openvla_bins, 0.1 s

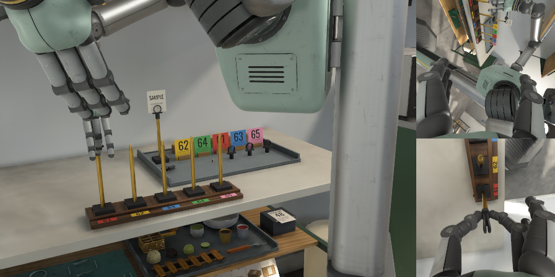R -296 24 1152, 5 98 21, 38 18 -91, 10, tips 0 -15 145, 23 78 145, 0 13 146, -23 78 145. L -132 -107 520, 19 22 96, -11 -96 24, 126, tips 0 76 145, 23 -74 147, 0 -74 147, -23 -74 147. Base. Camera 527, -3 -96 -27

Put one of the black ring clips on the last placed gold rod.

128 128 128 128 128 128 0 128 131 126 128 130 128 128 124 125 128 130 127 128 128 128 128 128 128 255 128 128 128 128 128 128 128 128 128 128 128 128 128 128 128
